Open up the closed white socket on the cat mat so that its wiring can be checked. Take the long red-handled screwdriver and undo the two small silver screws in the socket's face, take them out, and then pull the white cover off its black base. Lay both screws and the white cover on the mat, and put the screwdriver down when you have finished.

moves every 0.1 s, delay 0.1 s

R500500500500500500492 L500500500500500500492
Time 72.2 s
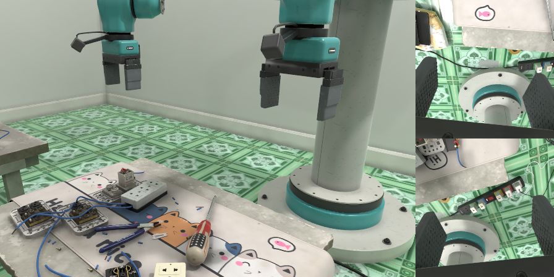C519 R445540464500600500432500573093 L537536383500600501432500573094

R506509491499498501500 L493509501499496502500
R515522476497494502490 L482523503498490504485
R522532466495492503500 L475533504497486506500
R523534465495492504493 L472534504497485506491
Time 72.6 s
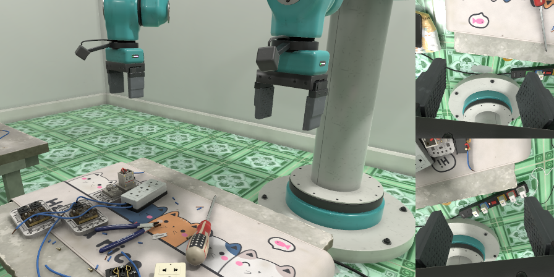C519 R452550454497600495426501567075 L529546385495600497421498562073

R524534465495491504500 L472534504497485507500
R524534464494491504492 L472535504496485507492
R523533464494491504500 L473535504496485507500
R523534464495491504497 L472535504497485507492
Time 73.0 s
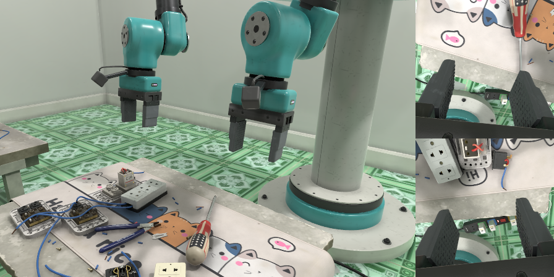C519 R461562441493599488418501558064 L519559386488599490411494545061

R520533467495492504500 L472534503497485507500
R515533472496494503500 L472534504496485507491
R509533478 L472534504496485507500
R503532483498499501500 L472533504497485507500
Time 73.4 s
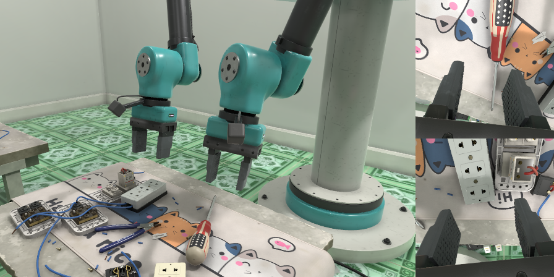C519 R468578428490598483414500550061 L506576388482597481404486522044

R500523490 L479525503497489506500
R499510496 L491512501498495503500
R498501499500500500500
hold
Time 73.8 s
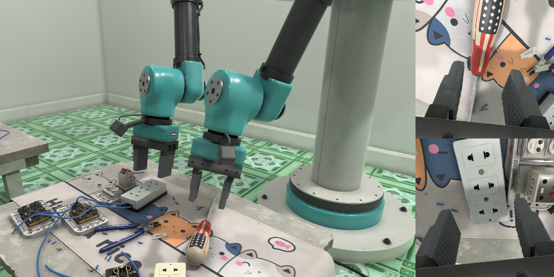C519 R468583426490598482414500550061 L502580388480595478403483515044

R500500500
hold
R500503500 L499506500502500500500
R499508500 L499516500504501500500
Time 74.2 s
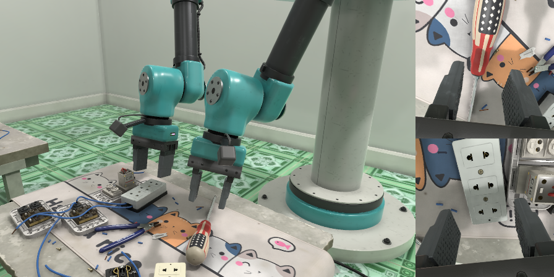C519 R468583426490598482414500550061 L502581388480596479403483515044

R499512500 L499522500505501499500
R499512501500500501500 L499522499504501499500
R500512501 L498519499
R500509500 L497517498501500500500
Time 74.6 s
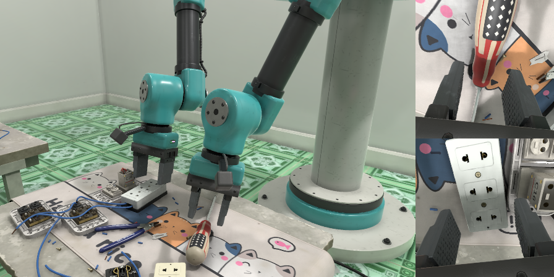C519 R468589427489598482414500550061 L502591388480597485403482516044

R500508499500501500500 L496515498
R499508500 L497511499
R500506500 L498506499
L499502500
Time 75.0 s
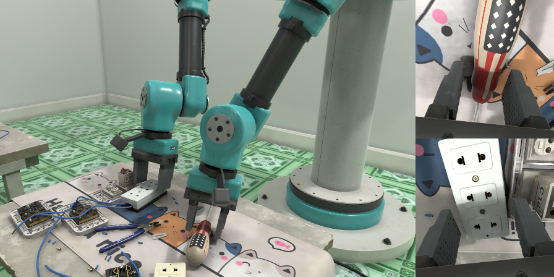C519 R468591427489598482414500551061 L500595387480597485403482516044

hold
R500500500500500500460 L500500500500500500460
R500500500500500500460 L500500499500500500460
R500500500500500500460 L500500500500500500461
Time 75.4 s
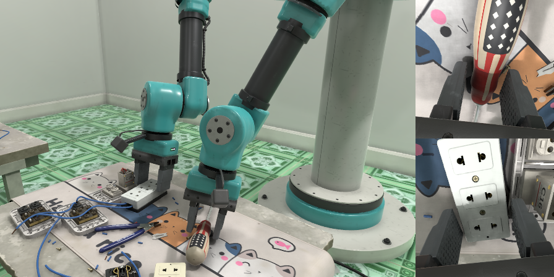C519 R468591427489598482414500551048 L500595387480597485403482516030

R500500500500500500460 L500500500
R500500500500500500490
R500500500500500500490
R500500500500500500490
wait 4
R502500502 L501490500
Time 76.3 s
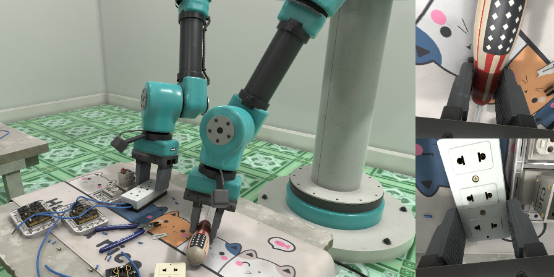C519 R468591427489598482414500551047 L500595387480597485403482516027

R505500504 L502480501
R506500505 L502475501
R506500505 L503475503500500500500
R506500506 L503474503
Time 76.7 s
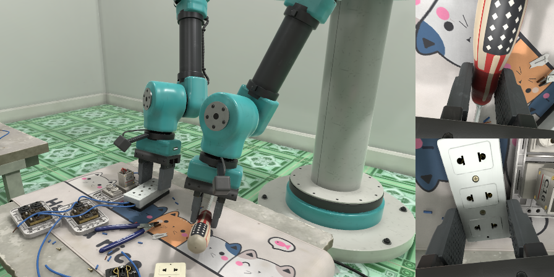C519 R470591428489598482414500551047 L501586388480597485403483516027

R507500506 L502475503
R507500505 L501478503498500501500
R506500505500499500514 L500480504494501501500
R504500503500499500509 L500483505490502501500
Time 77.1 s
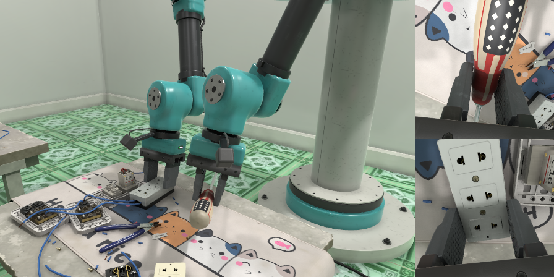C519 R472591430489598482414499551047 L502577389480596482403482516027

L499486507487502501500
L498487507486502502500
L497487507486503502500
L497486507485503502500
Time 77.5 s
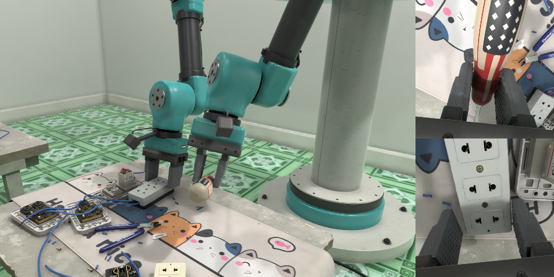C519 R473591431489598482414499550056 L501571392477591465404484522027

R500497500 L498486508485502503500
R500485500 L498486508485502503500
R499472501 L497486508485503502500
R496462502502500498500 L498487508486503502500
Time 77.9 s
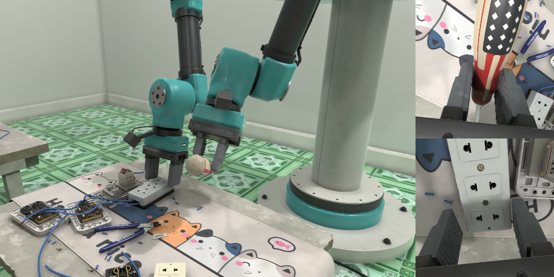C519 R473585431489598482414499550056 L500564396472579445406487530027

R495457503504499496500 L499487508486502502500
R494457504505499496500 L498488507487502502500
R493461505506499495500 L498489507488502501500
R492462505507499495503 L499490505489501501500
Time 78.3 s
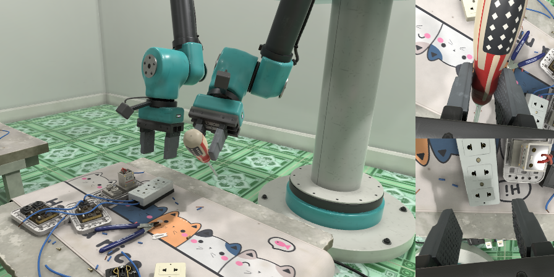C519 R470568433495599488413501549056 L499559399468566432407492536027

R493461505507498495500 L498490506490501502500
R493462505506498495500 L498490506490502502500
R496461503507499494500 L499489506489502501500
R503456495508499494503 L499488507487502501500
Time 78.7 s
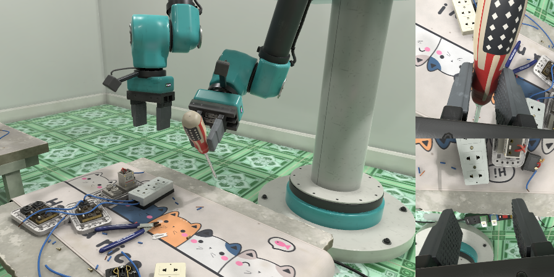C519 R467553434501600496412503548057 L499555401465556425408495539027

R511452485508498493494 L498487509486502502500
R516451478508498493500 L498486509485502503500
R519453475508498493500 L497485509485502502500
R520453474508498494500 L498485509485502502500
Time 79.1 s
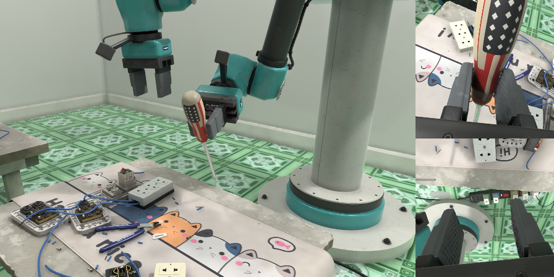C519 R473531426511599508411506546053 L498548405461536415409502542027

R521456475507498494500 L498485509485502502500
R521466475506498495500 L498485509485503502500
R521479476504499496503 L498487509487503502500
R523493476 L499493505
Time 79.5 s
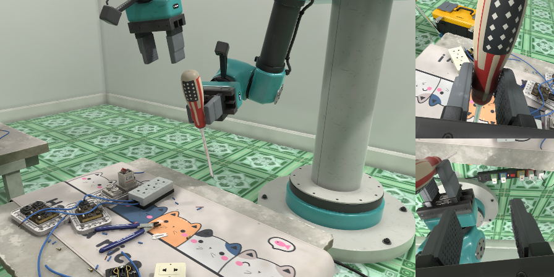C519 R481517417517597517411508544053 L497543409457518411411508545027

R523502477501500499500 L499498501498500501500
R524506477501500500496 L500500500
R520506480500500500500
R511503489
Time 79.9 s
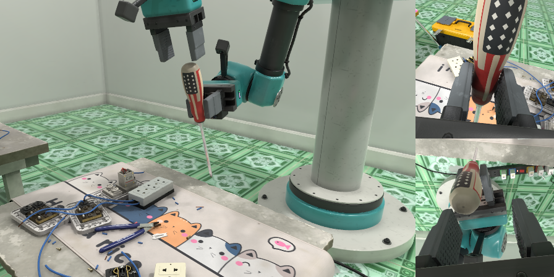C519 R491517407518597518411508544052 L497542409457514411411509545027

R503501497
hold
hold
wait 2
R499507499500500501500
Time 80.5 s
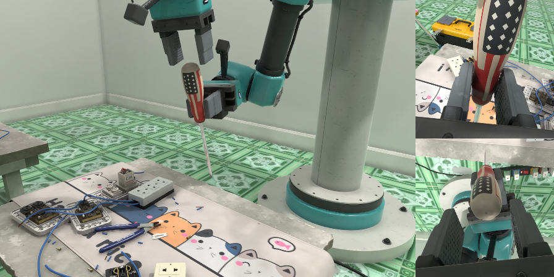C519 R493518406518597518411509544052 L497542409457515411411509545027

R498515499499500502500
R501521501
R503523503
R504523504
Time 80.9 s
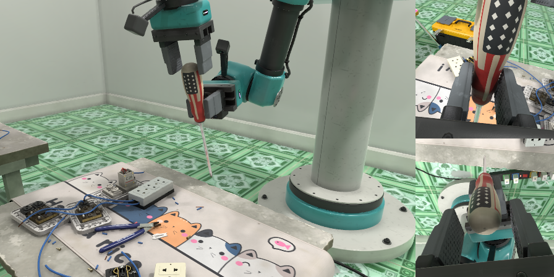C519 R493524406517597517411508544052 L497542409457515411411509545027

R503521504
R502515503
R502510502
R501504501
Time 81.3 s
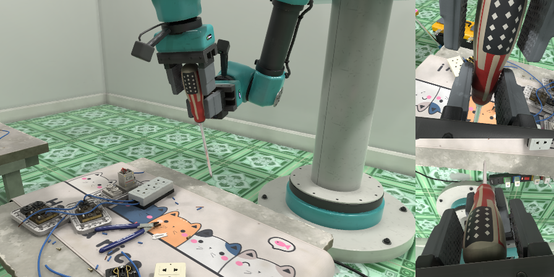C519 R494532407517597517411508544052 L497542409457515411411509545027

hold
hold
R500500500500500500460
R500500500500500500460
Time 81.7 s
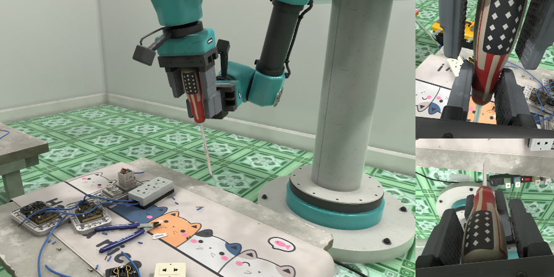C519 R494533407517597517411508544052 L497542409457515411411509545027

R500500500500500500460
R500500500500500500462
hold
hold
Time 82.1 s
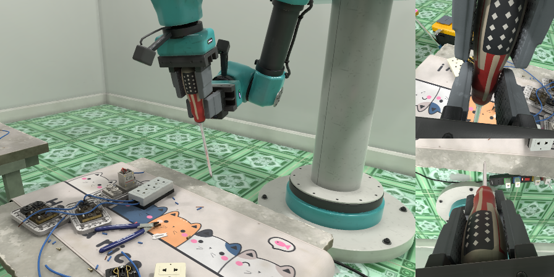C519 R494533407517597517411508544036 L497542409457515411411509545027

hold
hold
L500500500499500500514
L500500499499500500529
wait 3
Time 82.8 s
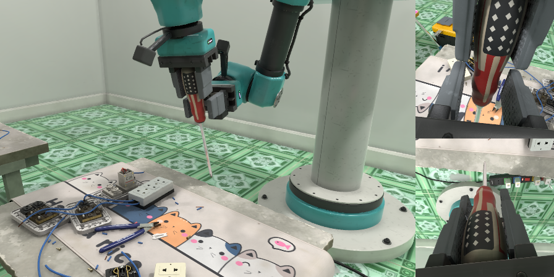C519 R494533408517597517411508544036 L497542409457514411411509545050

hold
hold
L501500502
L506498512
L512496523
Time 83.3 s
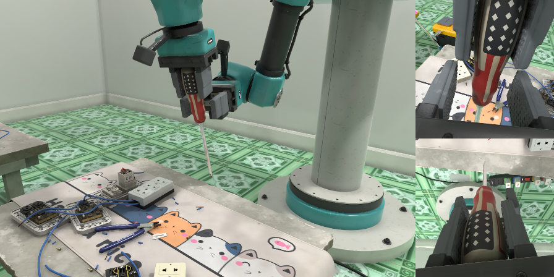C519 R494533407517597517411508544036 L497542410457514411411509544056

L514496528
R498499501500499500500 L514497525
R492499506498494501500 L516500510
R485498513496490502500 L519503494
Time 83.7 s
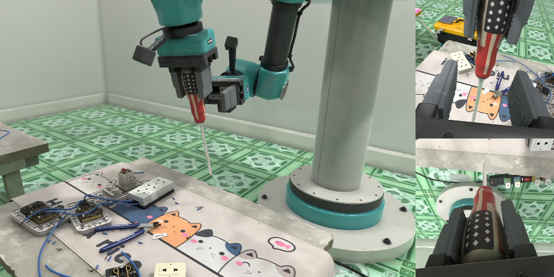C519 R493533409515597516409507541036 L504540421457514411411509545056

R482497516495488502500 L520505486
R482497516495487502500 L517506487500501499500
R482497515496487503500 L507510494503503496500
R482498515496487503500 L494513503507505493500
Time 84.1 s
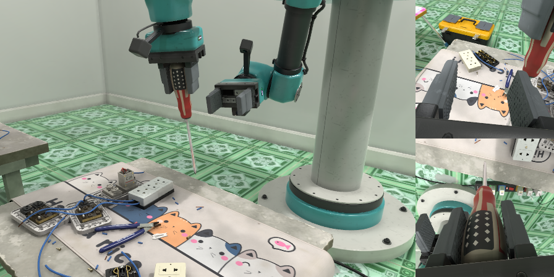C519 R486532415510599512403507525036 L511543416456515411412510546056

R482498516495488502500 L486515508509507491500
R482498516495488502500 L482516511510508490500
R482497516495487503500 L481517512511508489500
R482497516495487503500 L481517512511508489500
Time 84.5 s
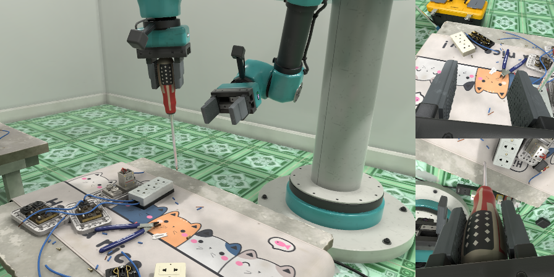C519 R478532421505600507400504506036 L504549420450533420418514556056

R482497516495487502500 L482516512511508489500
R484498514496488502500 L482516513511508489500
R490498509497493502500 L482516513511509490500
L482516512511509490500
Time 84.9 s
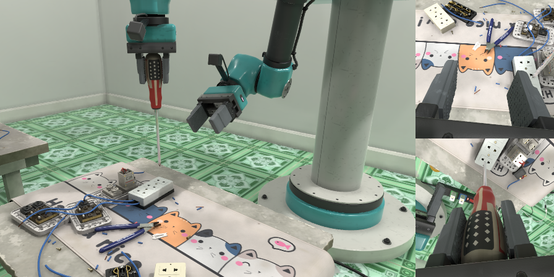C519 R471531427500600501401501488036 L497557425449553433428517568056

R499499500500500500500 L483516512511508489500
L483516512511508489500
R500500500 L483516513511508489500
L483516513511508489500
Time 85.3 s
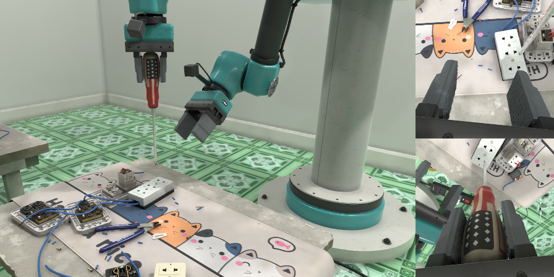C519 R470530428500600500401500487036 L489564430451571449440515579056

L484515512511508490500
L486515511510507491500
L491518507506504495500
L497519503
